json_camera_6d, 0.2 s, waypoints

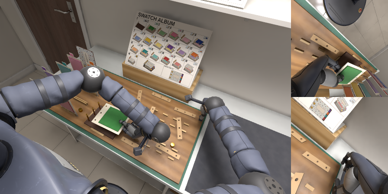R 287 85 839, -3 65 76, 42 -68 60, 30, tips 16 16 107, 16 78 107, 6 43 74, -10 40 66, -21 39 59. L -108 119 745, -79 -45 41, -1 -67 -75, 1, tips 16 -40 124, 23 -56 125, 7 -55 125, -10 -42 56, -22 -42 51. Base. Camera 748, 3 -65 -76
{"right": {"position": [0.287, 0.085, 0.839], "rotation": [-0.905, -0.342, 0.252, 0.423, -0.678, 0.601], "gripper": 0.030, "thumb": [0.016, 0.016, 0.107], "index": [0.016, 0.078, 0.107], "middle": [0.006, 0.043, 0.074], "ring": [-0.010, 0.040, 0.066], "little": [-0.021, 0.039, 0.059]}, "left": {"position": [-0.108, 0.119, 0.745], "rotation": [-0.613, 0.592, -0.522, -0.008, -0.666, -0.746], "gripper": 0.001, "thumb": [0.016, -0.040, 0.124], "index": [0.023, -0.056, 0.125], "middle": [0.007, -0.055, 0.125], "ring": [-0.010, -0.042, 0.056], "little": [-0.022, -0.042, 0.051]}, "base": [0.000, 0.000, 0.000]}

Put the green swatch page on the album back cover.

{"right": {"position": [0.287, 0.084, 0.839], "rotation": [-0.905, -0.341, 0.252, 0.423, -0.678, 0.602], "gripper": 0.031, "thumb": [0.016, 0.015, 0.107], "index": [0.016, 0.078, 0.107], "middle": [0.006, 0.043, 0.075], "ring": [-0.010, 0.040, 0.067], "little": [-0.021, 0.039, 0.060]}, "left": {"position": [-0.109, 0.123, 0.749], "rotation": [-0.616, 0.589, -0.522, -0.009, -0.669, -0.744], "gripper": 0.000, "thumb": [0.017, -0.057, 0.117], "index": [0.022, -0.046, 0.121], "middle": [0.005, -0.046, 0.120], "ring": [-0.011, -0.042, 0.056], "little": [-0.021, -0.042, 0.051]}, "base": [0.000, 0.000, 0.000]}
